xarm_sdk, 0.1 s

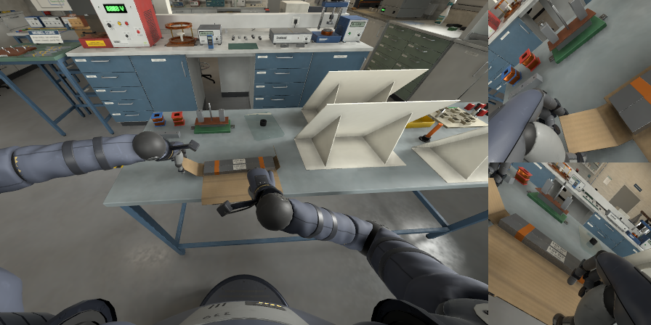R 428 -28 49, 29 4 -96, 95 10 30, 29, tips 15 16 124, 15 77 125, 6 43 74, -10 40 66, -21 39 60. L 536 231 41, 0 0 -100, -99 -11 0, 26, tips 15 -17 125, 15 -72 126, 7 -44 72, -10 -40 65, -21 -39 58. Base. Head 0 49. Camera 128 0 518, 66 0 -75, 0 -100 0
right.set_servo_cartesian([427.8, -27.7, 48.6, 162.8, -0.3, 96.1])
right.set_gripper_position(256)
right.move_thumb(14.6, 16.4, 124.2)
right.move_index(15.2, 77.1, 125.2)
right.move_middle(6.5, 43.4, 73.8)
right.move_ring(-9.6, 39.9, 66.0)
right.move_little(-20.9, 38.7, 59.7)
left.set_servo_cartesian([535.7, 231.4, 41.1, 179.9, -0.2, -83.9])
left.set_gripper_position(231)
left.move_thumb(15.2, -17.0, 124.6)
left.move_index(15.0, -72.3, 125.6)
left.move_middle(6.6, -43.8, 72.0)
left.move_ring(-9.6, -40.5, 64.7)
left.move_little(-21.2, -39.4, 58.1)
base.move(0.0, 0.0, 0.0)
head.move(0.0, 48.7)

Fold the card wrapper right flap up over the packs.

right.set_servo_cartesian([428.0, -27.7, 48.6, 162.8, -0.3, 96.1])
right.set_gripper_position(254)
right.move_thumb(14.7, 16.4, 124.2)
right.move_index(15.2, 77.2, 125.1)
right.move_middle(6.5, 43.4, 73.9)
right.move_ring(-9.7, 39.9, 66.0)
right.move_little(-20.7, 38.6, 59.7)
left.set_servo_cartesian([536.9, 222.1, 56.6, 179.8, -0.2, -83.9])
left.set_gripper_position(215)
left.move_thumb(15.2, -17.6, 124.1)
left.move_index(15.0, -71.1, 125.5)
left.move_middle(6.6, -43.7, 72.8)
left.move_ring(-9.6, -40.6, 64.4)
left.move_little(-20.9, -39.5, 57.9)
